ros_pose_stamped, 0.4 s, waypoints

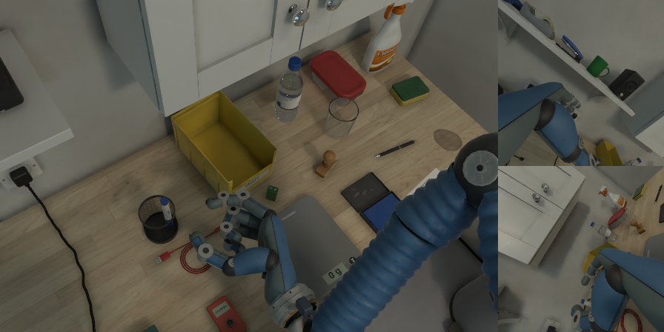R 701 -195 198, 81 58 -1, 58 -80 -15, 36, tips 28 32 187, 28 118 189, 11 70 119, -18 64 106. L 657 211 383, 30 -90 -31, -95 -31 0, 154, tips 26 17 196, 37 -167 199, 7 -168 200, -22 -169 194. Camera 364 -16 1052, 39 -33 -86, -57 -82 5
right_pose: {position: {x: 0.7010, y: -0.1951, z: 0.1983}, orientation: {x: -0.689, y: -0.166, z: -0.653, w: 0.267}}
right_gripper: {position: 0.0361}
right_thumb: {thumb_x: 0.0283, thumb_y: 0.0319, thumb_z: 0.1868}
right_index: {index_x: 0.0281, index_y: 0.1178, index_z: 0.1888}
right_middle: {middle_x: 0.0109, middle_y: 0.0698, middle_z: 0.1192}
right_ring: {ring_x: -0.0180, ring_y: 0.0645, ring_z: 0.1062}
left_pose: {position: {x: 0.6567, y: 0.2108, z: 0.3835}, orientation: {x: 0.654, y: -0.476, z: 0.477, w: 0.344}}
left_gripper: {position: 0.1536}
left_thumb: {thumb_x: 0.0264, thumb_y: 0.0173, thumb_z: 0.1964}
left_index: {index_x: 0.0371, index_y: -0.1670, index_z: 0.1985}
left_middle: {middle_x: 0.0070, middle_y: -0.1677, middle_z: 0.1996}
left_ring: {ring_x: -0.0221, ring_y: -0.1686, ring_z: 0.1937}

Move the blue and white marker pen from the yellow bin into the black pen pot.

right_pose: {position: {x: 0.7012, y: -0.1955, z: 0.2002}, orientation: {x: -0.682, y: -0.167, z: -0.659, w: 0.269}}
right_gripper: {position: 0.0359}
right_thumb: {thumb_x: 0.0284, thumb_y: 0.0318, thumb_z: 0.1868}
right_index: {index_x: 0.0278, index_y: 0.1173, index_z: 0.1888}
right_middle: {middle_x: 0.0109, middle_y: 0.0702, middle_z: 0.1186}
right_ring: {ring_x: -0.0180, ring_y: 0.0645, ring_z: 0.1063}
left_pose: {position: {x: 0.6581, y: 0.2108, z: 0.3827}, orientation: {x: 0.655, y: -0.476, z: 0.476, w: 0.344}}
